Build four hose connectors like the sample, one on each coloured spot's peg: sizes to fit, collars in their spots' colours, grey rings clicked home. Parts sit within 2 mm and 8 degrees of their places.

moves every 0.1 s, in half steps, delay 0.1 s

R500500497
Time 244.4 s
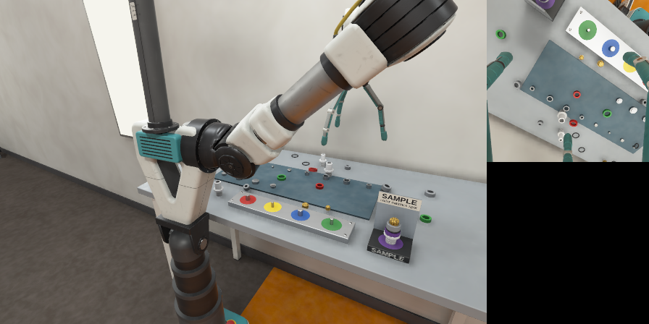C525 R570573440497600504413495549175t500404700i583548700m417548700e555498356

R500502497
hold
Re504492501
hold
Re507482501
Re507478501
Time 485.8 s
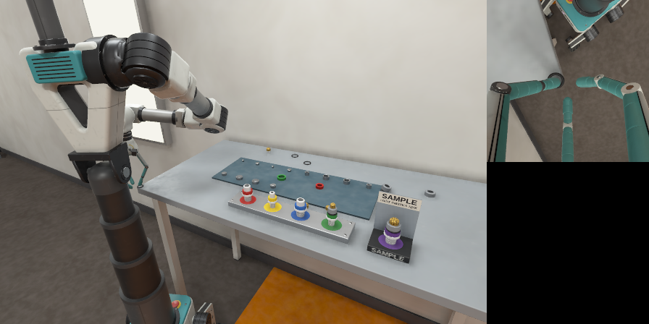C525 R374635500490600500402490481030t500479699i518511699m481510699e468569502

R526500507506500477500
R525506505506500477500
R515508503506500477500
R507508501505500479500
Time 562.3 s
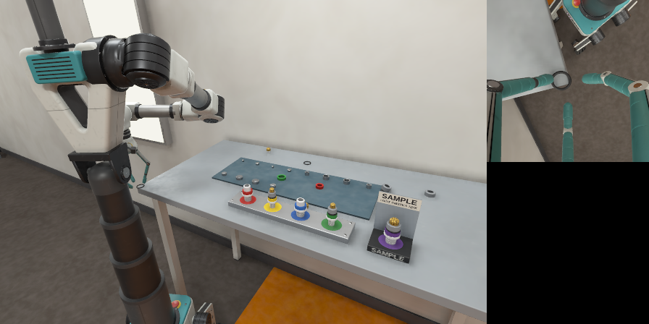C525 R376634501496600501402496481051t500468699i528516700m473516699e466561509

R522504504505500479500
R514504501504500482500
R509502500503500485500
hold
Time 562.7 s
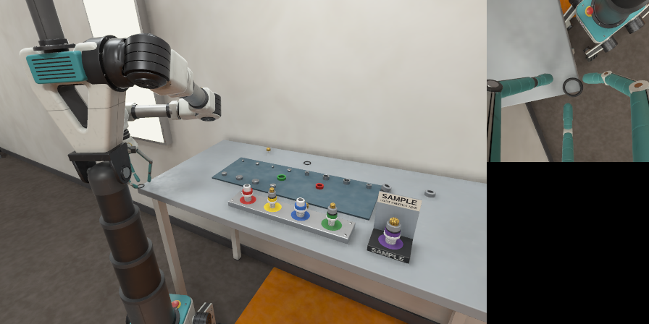C525 R381635502507600503402508481052t500468700i528516700m472516699e463560511

hold
hold
hold
hold
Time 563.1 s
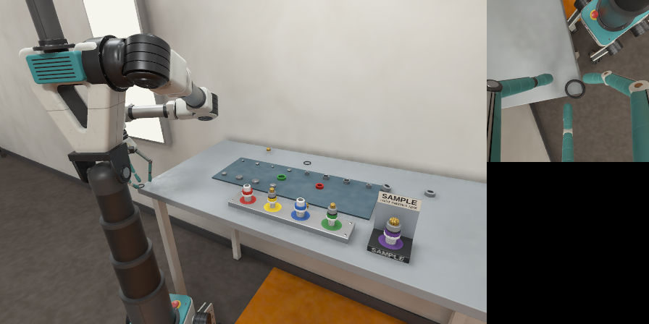C525 R382635502511599504403512481052t500468700i528516700m472516699e460559511

R504504498
R504508498
R504512498
R504514498e492498502
R502514499
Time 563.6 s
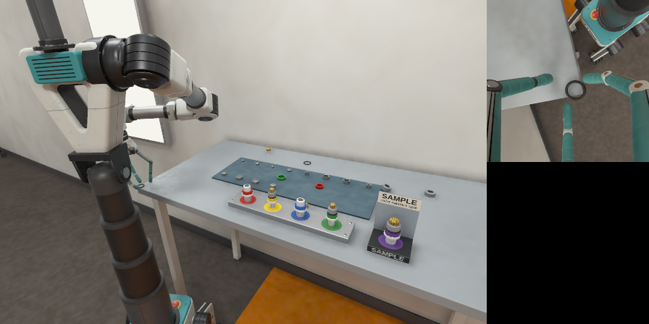C525 R382636502511599504403512481052t500468700i528516700m472516699e460560511

R501512497
R503508496
R503506496
hold
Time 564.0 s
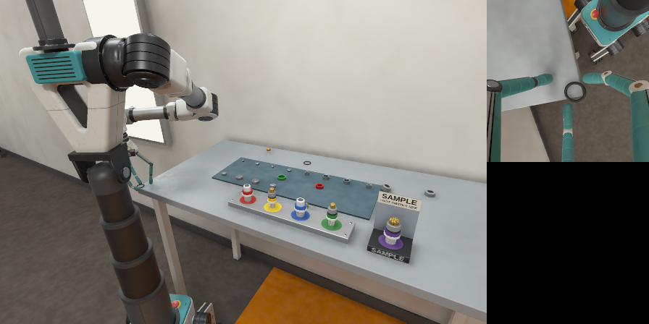C525 R382638502511599504403512481052t500468700i528516700m472516699e460559511

hold
hold
Rt500503500i497499500m502499500
Rt500505500i495497500m504498500
Rt500505500
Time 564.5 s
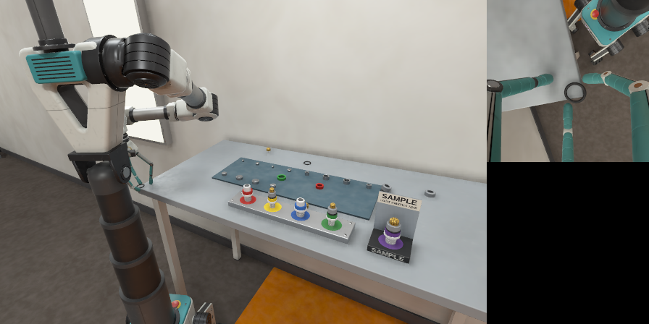C525 R382638502511599504403512481049t500469699i527516700m473516699e460560511

Rt500504500i496497500m504498500
Rt500503499i496498499m503498499
Rt500506498i491495497m507495498
Rt500509497i486492495m512493496
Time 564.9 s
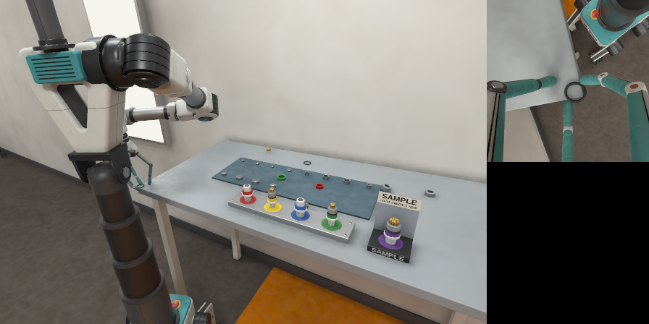C525 R382638502511599504403512481039t500475699i523513700m478513699e460560511

hold
Ri488494497
Rt500493503i500503502m499503502
Rt500492503m499504502
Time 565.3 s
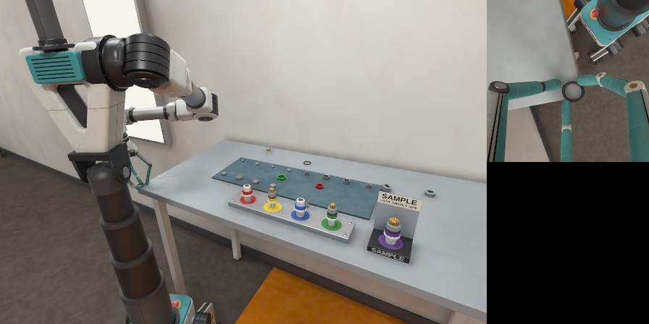C525 R382638502511599504402512481030t500483696i521510698m479509698e460560511

Ri500503502m500504502
Rm501502501
hold
Rm501500500
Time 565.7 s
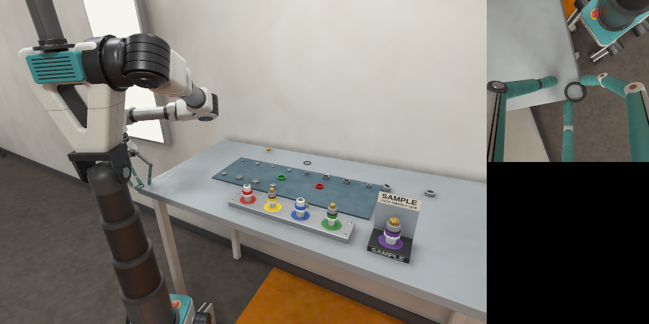C525 R382638502511599504403512481040t500475699i523514701m477514700e460560511

hold
R502498499i498499499m502499499
R504494498i497498499
R504490498m502498499
R509488500
R514486501i497498499
